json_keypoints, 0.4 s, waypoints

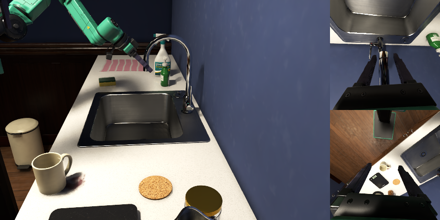R 327 52 1351, 0 0 -100, 0 100 0, 80. L 385 599 1129, 38 56 -73, -83 55 -1, 50. Camera 1134 -214 1460, -56 70 -44, 78 63 2
{"right": {"points": [326.9, 51.9, 1471.5, 326.7, 1.8, 1351.5, 326.7, 101.8, 1351.4]}, "left": {"points": [339.5, 531.7, 1217.2, 355.9, 618.7, 1128.9, 414.3, 579.9, 1129.3]}}

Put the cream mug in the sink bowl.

{"right": {"points": [327.0, 51.3, 1471.4, 326.9, 1.3, 1351.4, 326.9, 101.3, 1351.4]}, "left": {"points": [357.4, 433.5, 1147.7, 387.2, 496.0, 1043.6, 446.1, 465.1, 1065.6]}}
